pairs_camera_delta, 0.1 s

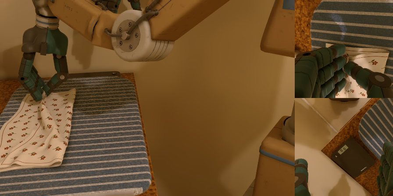R -91 -274 1066, 2 89 46, -62 37 -69, 156, tips 0 -96 181, 43 93 184, 14 93 184, -14 93 184, -43 93 184. L -303 -33 914, -21 88 42, 96 10 27, 0, tips 0 13 180, 43 -7 184, 14 -7 184, -14 -7 184, -43 -7 184. Camera 515, -1 -89 -46

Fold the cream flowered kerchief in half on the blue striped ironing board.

R: position x=+1 y=+0 z=+0 rotation rx=+0.1 ry=+0.0 rz=+0.0 | L: position x=+1 y=-13 z=+7 rotation rx=-1.0 ry=-1.4 rz=+4.8 thumb thumb_x=+0 thumb_y=-24 thumb_z=-13 index index_x=+0 index_y=+11 index_z=-5 middle middle_x=+0 middle_y=+11 middle_z=-5 ring ring_x=+0 ring_y=+11 ring_z=-5 little little_x=+0 little_y=+11 little_z=-5
